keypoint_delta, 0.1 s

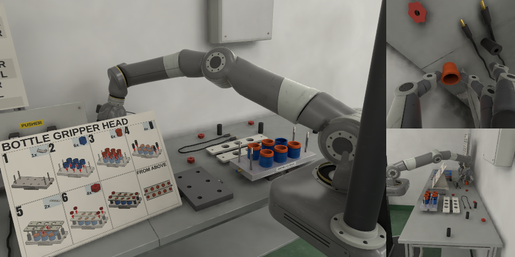R -354 446 1019, -32 95 -5, -10 -8 -99, 39, tips 0 -32 175, 30 95 176, 0 30 178, -30 103 173. Base. Camera 524, -1 36 93, 100 4 0

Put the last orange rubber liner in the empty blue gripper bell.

R515475501498499485500501514t500508498i500500500m500486496r500505496 B500500500
